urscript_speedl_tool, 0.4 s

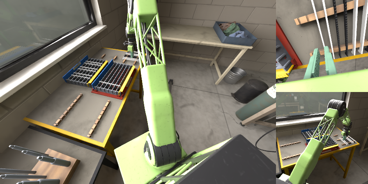R -60 574 976, 0 100 -1, 27 1 96, 15. Base. Camera 627, 0 76 65, 100 0 0

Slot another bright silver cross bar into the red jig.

speedl(in_tool([-0.002, 0.017, 0.012, 0.00, 0.00, 0.00]), a=5)
rq_move(218)
set_base([0.000, 0.000, 0.000])
